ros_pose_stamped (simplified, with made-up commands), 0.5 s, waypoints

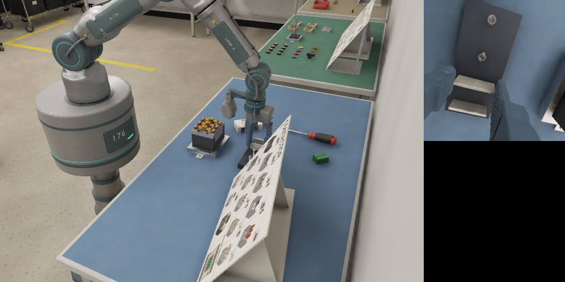R 595 196 47, -5 -1 -100, -99 -13 5, 50. Base. Camera 1017 -691 732, -45 69 -57, 84 54 -2
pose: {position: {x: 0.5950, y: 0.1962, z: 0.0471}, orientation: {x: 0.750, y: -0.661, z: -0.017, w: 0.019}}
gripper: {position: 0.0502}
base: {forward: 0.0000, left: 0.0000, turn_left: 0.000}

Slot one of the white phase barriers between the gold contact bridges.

pose: {position: {x: 0.5713, y: 0.1888, z: 0.1129}, orientation: {x: 0.750, y: -0.660, z: -0.018, w: 0.022}}
gripper: {position: 0.0406}
base: {forward: -0.0002, left: 0.0002, turn_left: 0.000}
